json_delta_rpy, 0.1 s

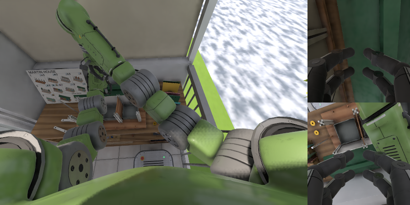R 509 235 428, 0 0 -100, 25 97 0, 13, tips 18 -15 147, 18 15 147, -18 14 146, -18 -14 147. L 644 360 121, 2 4 -100, 99 -13 1, 13, tips 19 14 147, 18 -14 147, -18 -15 147, -18 15 146. Base. Camera 102 0 830, 50 -3 -87, -5 -100 0

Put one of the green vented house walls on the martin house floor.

{"left": {"position": {"x": 1.0, "y": -21.0, "z": -7.3}, "rotation": {"roll": -0.2, "pitch": -0.5, "yaw": -0.1}}}
